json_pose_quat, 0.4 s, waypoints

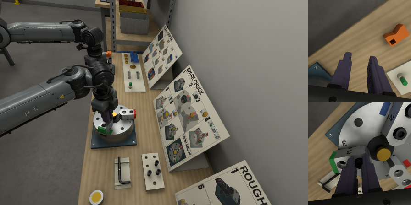R 347 -13 139, 5 -3 -100, 46 89 0, 13. L 276 278 132, 0 0 -100, 67 74 0, 30. Base. Camera 404 -433 663, 20 68 -70, 98 -13 15
{"right": {"position": [0.347, -0.013, 0.139], "rotation": [0.029, 0.238, 0.971, -0.006], "gripper": 0.013}, "left": {"position": [0.276, 0.278, 0.132], "rotation": [0.000, 0.361, 0.933, -0.001], "gripper": 0.030}, "base": [0.000, 0.000, 0.000]}

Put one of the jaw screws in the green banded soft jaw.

{"right": {"position": [0.347, -0.013, 0.137], "gripper": 0.028}}
